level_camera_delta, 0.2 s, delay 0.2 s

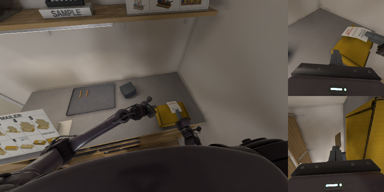R 234 620 306, -21 5 98, 1 100 -5, 0. L 77 615 339, 57 63 52, 66 2 -75, 0. Base. Head -9 54. Camera 1551, 0 81 58, 100 0 0

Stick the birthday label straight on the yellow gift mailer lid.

R518510486500502500501 L551497524495512503500 B500500500
